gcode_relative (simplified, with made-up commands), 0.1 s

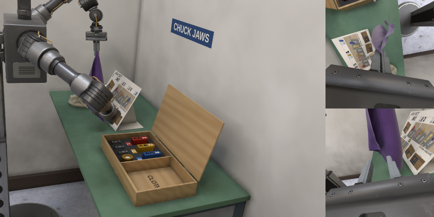R 398 -127 223, -6 99 -14, 100 6 0, 35. L 423 57 460, 3 -12 -99, -90 43 -8, 2. Base. Camera -34 -1774 880, 42 84 -35, 91 -40 12

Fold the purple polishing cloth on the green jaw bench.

T1 G91 G1 X-0.1 Y0.3 Z0.3 A0.0 B0.0 C0.4 S34.8
T2 G91 G1 X2.1 Y-0.7 Z-0.2 A0.4 B-0.5 C-3.1 S0.4
